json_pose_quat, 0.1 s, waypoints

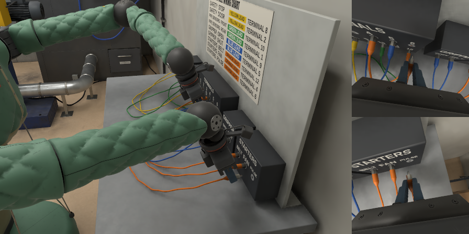R 915 -416 81, 43 4 -90, 9 -100 -1, 13. L 889 -111 120, 42 4 -91, 10 -100 0, 13. Base. Camera 716 -966 600, 7 86 -51, 100 -9 0
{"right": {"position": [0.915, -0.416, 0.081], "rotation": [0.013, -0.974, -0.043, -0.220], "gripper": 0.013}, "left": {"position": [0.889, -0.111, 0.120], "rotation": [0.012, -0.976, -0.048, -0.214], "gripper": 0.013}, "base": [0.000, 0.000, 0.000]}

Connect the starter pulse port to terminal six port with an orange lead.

{"right": {"position": [0.930, -0.422, 0.081], "gripper": 0.000}, "left": {"position": [0.905, -0.103, 0.120], "rotation": [0.012, -0.976, -0.048, -0.213], "gripper": 0.000}}
